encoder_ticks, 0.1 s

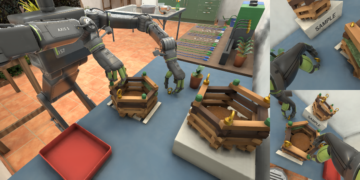R joints 106 24 -96 124 66 -89 101, 409 -23 148, -1 0 -100, 100 1 -1, 34, tips 15 22 124, 24 71 126, 6 72 125, -10 40 66, -21 39 60. L joints 80 49 -89 88 77 -48 34, 576 196 28, -11 -20 -97, -97 23 6, 34, tips 15 -22 124, 24 -71 125, 6 -71 125, -10 -40 66, -21 -39 59. Torso joints 391. Base. Camera 758 -377 482, -46 64 -62, 83 56 -3
3253,2321,955,3460,2800,1040,3194,34,15,22,124,24,71,126,6,72,125,-10,40,66,-21,39,60,2954,2601,1039,3051,2920,1497,2434,34,15,-22,124,24,-71,125,6,-71,125,-10,-40,66,-21,-39,59,391,0,0,2048

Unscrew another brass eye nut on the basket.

3273,2327,981,3442,2845,1032,3162,35,15,22,124,24,71,126,6,72,125,-10,40,66,-21,39,60,3011,2552,1022,3032,2910,1379,2437,34,15,-22,124,24,-71,125,6,-71,125,-10,-40,66,-21,-39,59,392,0,0,2048
